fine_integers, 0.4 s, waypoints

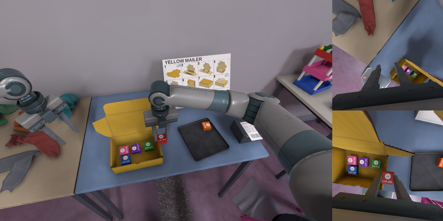R 544 -83 898, -1 0 -100, 2 -100 0, 42. L 563 279 992, 0 -14 -99, 72 -69 10, 50. Base. Camera 135 -16 1513, 67 -15 -73, -21 -98 0
54354,-8283,89766,31393,270,-82,4223,56341,27933,99151,27720,11702,-771,4972,0,0,0

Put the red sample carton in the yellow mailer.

52493,2813,88454,31444,-93,-33,3617,56315,27978,99151,27734,11648,-862,4972,-60,32,3
